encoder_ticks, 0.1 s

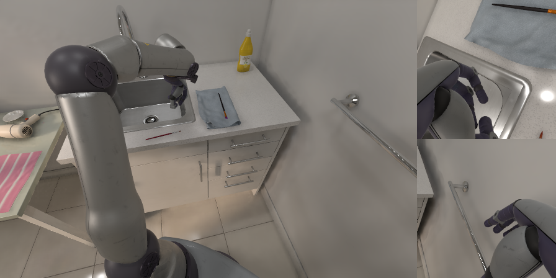R joints -37 -5 97 -43 75 49, 395 -243 1225, 0 0 -100, 98 -20 0, 106, tips 16 -12 136, 28 115 137, 6 116 138, -18 116 134. L joints 4 20 94 -40 54 25, 496 418 982, -37 10 -92, -91 -25 34, 3, tips 17 -33 112, 25 -69 115, 5 -36 98, -11 -30 88. Head 27 49. Camera 40 35 1442, 59 30 -75, 45 -89 0
1626,1991,3154,1553,2898,2605,106,16,-12,136,28,115,137,6,116,138,-18,116,134,2088,2280,3119,1589,2662,2331,3,17,-33,112,25,-69,115,5,-36,98,-11,-30,88,2354,2601

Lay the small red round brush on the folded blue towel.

1626,1991,3154,1553,2898,2605,106,16,-12,136,28,115,137,6,116,138,-18,116,134,2093,2235,3212,1497,2646,2491,3,17,-33,112,25,-69,115,5,-36,98,-11,-30,88,2352,2601
